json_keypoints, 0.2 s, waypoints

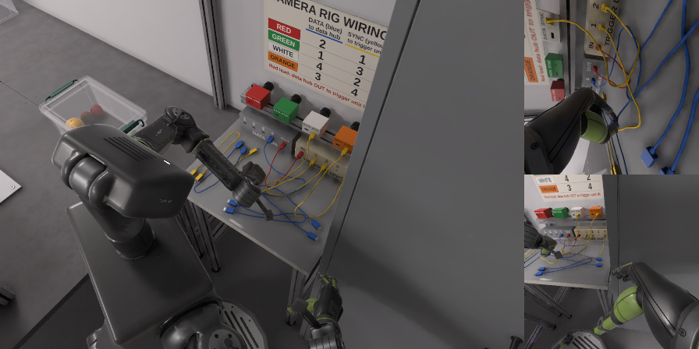R 311 -145 135, -14 61 -78, 98 22 0, 96, tips 15 -12 123, 21 106 124, 4 106 125, -13 107 122, -28 104 102. L 384 289 42, -19 59 -79, -95 -31 0, 0, tips 14 -37 123, 16 -57 124, 7 -44 64, -10 -41 57, -22 -41 52. Base. Camera 61 -356 1085, 30 50 -81, 85 -53 -1
{"right": {"points": [328.0, -218.7, 228.9, 254.7, -157.8, 135.7, 367.9, -132.6, 135.3], "thumb": [15.0, -12.0, 123.1], "index": [21.1, 105.7, 124.2], "middle": [4.0, 106.2, 125.3], "ring": [-12.5, 106.7, 121.6], "little": [-28.1, 104.4, 102.2]}, "left": {"points": [407.2, 218.8, 136.9, 374.7, 285.9, 42.3, 393.7, 292.2, 42.3], "thumb": [14.3, -36.7, 122.9], "index": [16.3, -57.5, 124.5], "middle": [6.6, -43.8, 63.9], "ring": [-9.6, -40.9, 57.2], "little": [-21.7, -41.0, 52.1]}, "base": [0.0, 0.0, 0.000]}

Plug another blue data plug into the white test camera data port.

{"right": {"points": [328.2, -218.6, 228.8, 254.8, -157.8, 135.6, 368.1, -132.6, 135.1]}, "left": {"points": [407.4, 218.8, 136.5, 374.8, 285.9, 42.0, 393.8, 292.2, 42.0], "thumb": [15.9, -43.5, 120.9], "index": [17.5, -49.3, 121.5], "middle": [6.5, -44.7, 62.8], "ring": [-9.7, -41.3, 56.3], "little": [-21.6, -41.6, 50.9]}, "base": [0.0, -0.1, 0.000]}
